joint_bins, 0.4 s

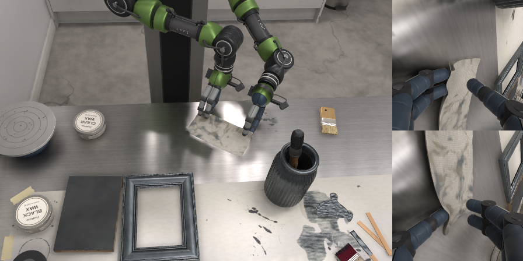R joints -61 5 83 -6 -89 94, 377 82 35, 61 -39 -69, 59 -37 72, 24, tips 0 -21 146, 12 20 147, -12 20 146. L joints 25 -20 91 -85 58 -108, 454 202 33, 58 -38 -72, 61 -39 69, 24, tips 0 21 146, 12 -20 147, -12 -20 147. Torso joints 816. Camera 1099 -40 929, -59 8 -81, 8 100 4

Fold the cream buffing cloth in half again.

120 129 131 128 124 136 65 128 128 128 128 128 128 128 128 128 141 123 136 122 140 132 64 128 128 128 128 128 128 128 128 128 128
